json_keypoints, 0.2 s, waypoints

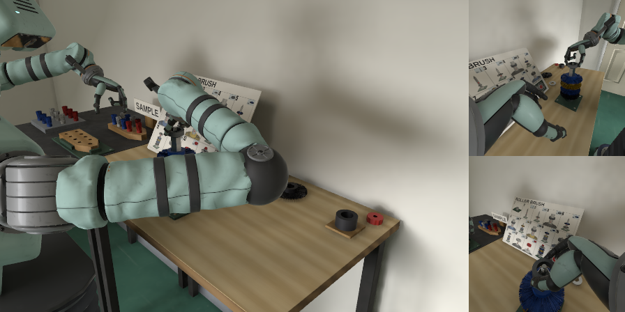R 492 9 215, -11 63 -77, 99 17 0, 25, tips 12 12 104, 12 60 105, 6 38 52. L 443 251 222, -36 -53 -77, -83 55 0, 41, tips 12 -2 104, 12 -76 106, 5 -37 62. Base. Camera -31 -766 537, 63 67 -39, 73 -68 0
{"right": {"points": [505.4, -66.6, 306.7, 470.2, 5.4, 214.7, 514.1, 13.0, 214.6], "thumb": [12.3, 12.1, 104.2], "index": [12.4, 60.3, 105.3], "middle": [5.7, 38.2, 52.5]}, "left": {"points": [485.7, 315.0, 313.4, 417.3, 267.9, 221.6, 468.4, 233.8, 221.5], "thumb": [12.2, -2.5, 104.3], "index": [12.3, -76.2, 105.6], "middle": [5.2, -36.9, 62.2]}, "base": [0.0, 0.0, 0.000]}

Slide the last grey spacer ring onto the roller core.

{"right": {"points": [505.0, -66.1, 301.9, 477.4, 7.2, 209.9, 506.0, 12.1, 209.8], "thumb": [13.3, 28.9, 101.3], "index": [14.6, 43.5, 101.1], "middle": [5.7, 37.3, 52.4]}, "left": {"points": [486.8, 314.0, 313.6, 418.0, 267.4, 221.7, 469.0, 233.1, 221.5], "thumb": [12.3, -3.0, 104.3], "index": [12.3, -76.3, 105.5], "middle": [5.2, -36.7, 61.6]}, "base": [-0.2, -0.7, 0.000]}
